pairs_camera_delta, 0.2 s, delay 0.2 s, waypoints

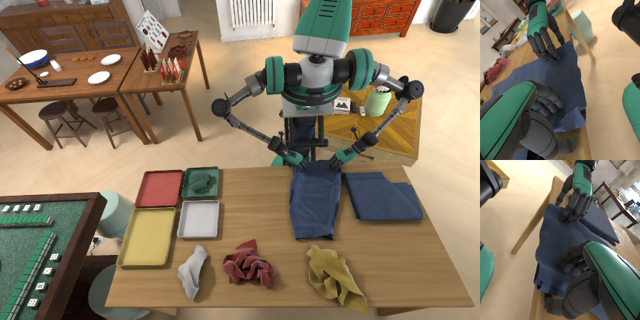R 320 34 1317, 21 62 75, 94 9 -33, 52, tips 15 13 124, 21 80 125, 4 80 125, -13 81 121, -27 83 109. L 540 24 1299, -3 63 78, 97 -18 18, 52, tips 15 -13 125, 21 -80 126, 4 -80 125, -13 -81 122, -28 -83 109. Base. Camera 1108, -9 -61 -79

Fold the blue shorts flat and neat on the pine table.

R: position x=+0 y=+2 z=+3 grip=-1 thumb thumb_x=+0 thumb_y=+1 thumb_z=+0 index index_x=+0 index_y=+0 index_z=+0 middle middle_x=+0 middle_y=+0 middle_z=+0 ring ring_x=+0 ring_y=+0 ring_z=+0 little little_x=+0 little_y=+0 little_z=+0 | L: position x=+0 y=+2 z=+3 rotation rx=-0.1 ry=+0.0 rz=+0.0 grip=-1 thumb thumb_x=+0 thumb_y=-1 thumb_z=+0 middle middle_x=+0 middle_y=+0 middle_z=+0 ring ring_x=+0 ring_y=+0 ring_z=+0 little little_x=+0 little_y=+0 little_z=+0 | base forward=+0 left=+0 turn_left=+0.1
